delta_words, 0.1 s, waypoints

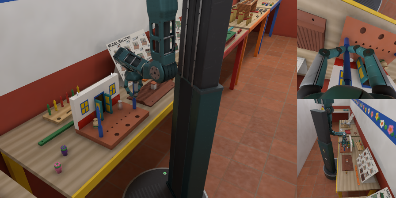R -73 653 1103, -1 100 0, -70 -1 -71, 8, tips 0 -11 152, 11 6 151, -11 6 152. Base. Camera 774, 0 53 85, 100 0 0

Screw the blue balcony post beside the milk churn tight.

R up 1 cw 25 close 8t500507496i491495495m511493494 B500500500
